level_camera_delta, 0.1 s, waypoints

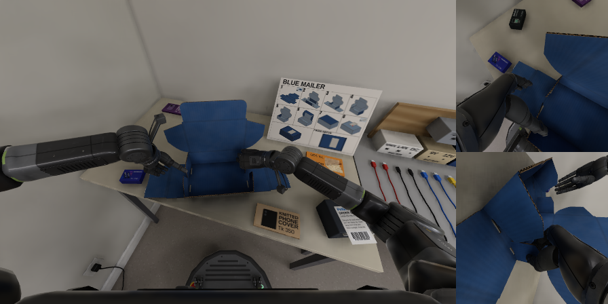R 76 557 420, -8 73 68, -99 0 -11, 0, tips 14 40 123, 21 53 126, 4 52 124, -13 50 122, -28 48 109. L -196 490 336, 54 84 6, 77 -46 -45, 96, tips 15 11 123, 21 -102 125, 4 -106 125, -12 -107 121, -28 -102 104. Base. Head 0 49. Camera 1411, 0 76 65, 100 0 0

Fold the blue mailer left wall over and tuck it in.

R504508498498501499500t502516494i499489496m501496499r501496498 L530485490505526521500t500501500i500496499m500499500r500500500l500498499 B500500499 E500500
